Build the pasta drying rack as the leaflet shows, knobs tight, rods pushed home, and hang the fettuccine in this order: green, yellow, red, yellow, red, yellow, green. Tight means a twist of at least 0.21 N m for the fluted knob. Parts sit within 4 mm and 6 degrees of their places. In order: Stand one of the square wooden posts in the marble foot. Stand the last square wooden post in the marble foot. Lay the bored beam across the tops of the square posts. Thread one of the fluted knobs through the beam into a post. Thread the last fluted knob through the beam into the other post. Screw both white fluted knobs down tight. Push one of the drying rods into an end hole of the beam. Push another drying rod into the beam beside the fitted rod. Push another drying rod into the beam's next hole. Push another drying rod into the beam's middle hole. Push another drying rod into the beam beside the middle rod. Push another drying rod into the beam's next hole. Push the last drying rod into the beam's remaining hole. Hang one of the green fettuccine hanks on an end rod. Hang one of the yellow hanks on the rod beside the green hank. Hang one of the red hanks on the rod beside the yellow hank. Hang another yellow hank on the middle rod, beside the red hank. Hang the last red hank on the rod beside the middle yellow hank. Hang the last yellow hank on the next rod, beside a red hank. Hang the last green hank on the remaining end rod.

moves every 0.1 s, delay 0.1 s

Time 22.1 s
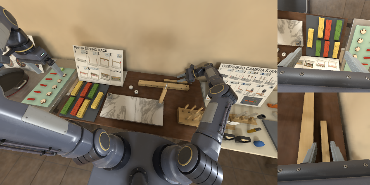C557 R588668397431570520511483598034e606603314 L395591336499600500401499515110e430533266

R485515504
R483517505
R483516505
R487513503
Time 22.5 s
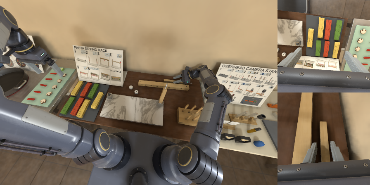C557 R582675399431570520511483598034e603607316 L395591336499600500401499515110e430533266

R491509502
R493506501
hold
R499500499
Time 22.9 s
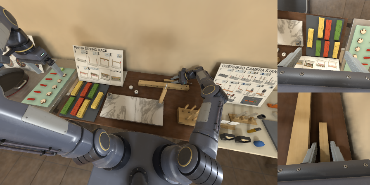C557 R578679400431570520511483598034e601610317 L395591336499600500401499515110e430533266

R500499498500501500477
hold
hold
hold
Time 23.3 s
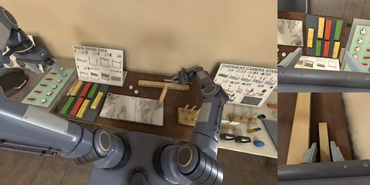C557 R578679400432570520512483598034e601609317 L395591336499600500401499515110e430533266

hold
hold
R500499499
R500494498
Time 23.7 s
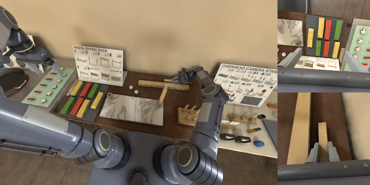C557 R578679400432570520512483598021e601609317 L395591336499600500401499515110e430533266

R499487497
R499479496
R500476495
R500479495
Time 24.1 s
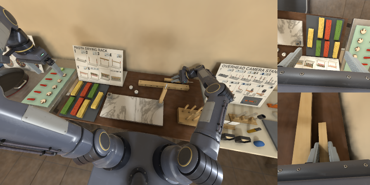C557 R578674400432570520512483598021e603604316 L395591336499600499401499515110e430533266

R500485496
R500492498500499500500
hold
hold
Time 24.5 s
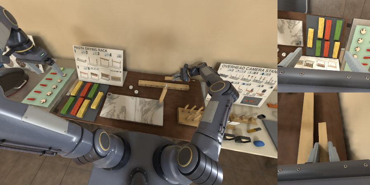C557 R578668399432570520511483598021e604598315 L395591336499600499401499515110e430533266

hold
R495491496502499499500
R488482493505496499500
R476475489508492498500
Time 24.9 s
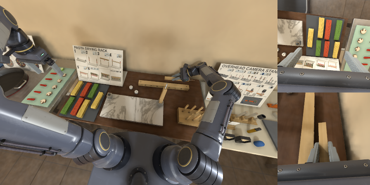C557 R576666398432570520510481598021e604597314 L394591336499600499401499515110e430533266

R465473486510488497500
R457473484513485496500
R453474483516483495500
R452475482518481495500e497475490
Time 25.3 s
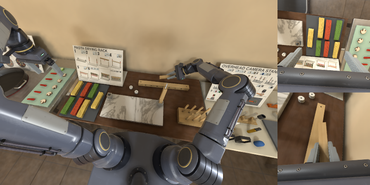C557 R561655392431570520490465593021e604582310 L395591336499600499401499515110e430533266

R451476483519479495500
R451478483520477494500
R452479484521477494500
R454480484522477495500
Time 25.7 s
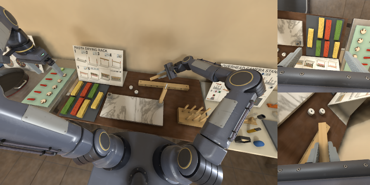C557 R539645385431570518459442571021e601572306 L395591336499600499401499515110e430533266

R455481484522476495500
R456481485521477495500
R455481485521477495500
R456481485522477495500
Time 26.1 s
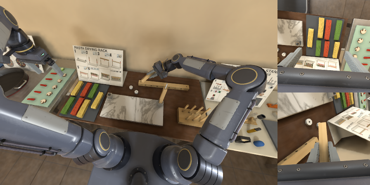C557 R519637378430570517436429530021e597567305 L395591336499600499401499515110e430533266

R457482485522476495500
R457483485522476495500
R457484486522477495500
R456484485522477495500e483500508
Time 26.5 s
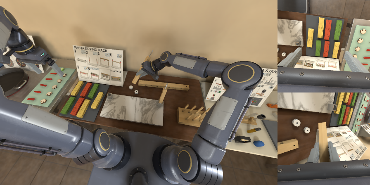C557 R500630372430570515429432482021e591564307 L395591336499600499401499515110e430533266

R455486485522477496500e481501509
R453488485522477496500e477500509
R451489483522476496500
R450493483521477496500
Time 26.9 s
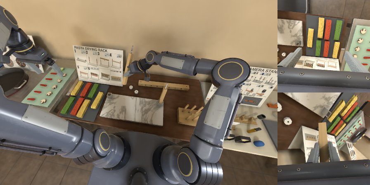C557 R480625366430570513439450438021e582563310 L395591336499600499401499515110e430533266

R449497484520479496500
R453504484519481497500
R457511485517482498500
R464520487514485498500
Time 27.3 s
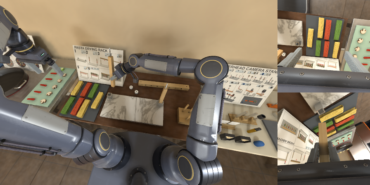C557 R459625359430570512461476411021e569565314 L395591336499600500401499515110e430533266

R472528490513487498500
R481535493512488498500
R488539494510489498500
R495533497507492499500
